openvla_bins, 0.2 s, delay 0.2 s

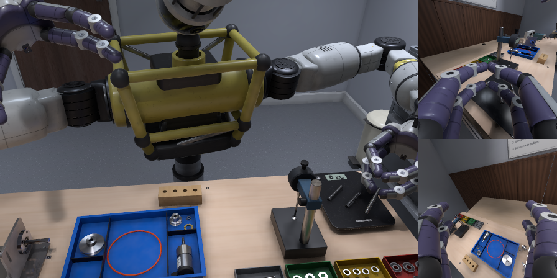R -279 -121 619, 65 62 -44, -76 54 -37, 202, tips 29 -117 235, 29 116 235, -29 116 235, -29 -116 235. L 441 108 885, -68 56 -48, -72 -38 58, 0, tips 29 11 233, 29 -10 233, -29 -16 235, -29 14 235. Camera 686, 0 -84 -55

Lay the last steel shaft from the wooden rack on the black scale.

128 128 128 128 128 128 255 128 128 128 128 128 128 128 128 128 128 128 128 131 133 136 128 128 128 0 128 128 128 128 128 128 128 128 128 128 128 128
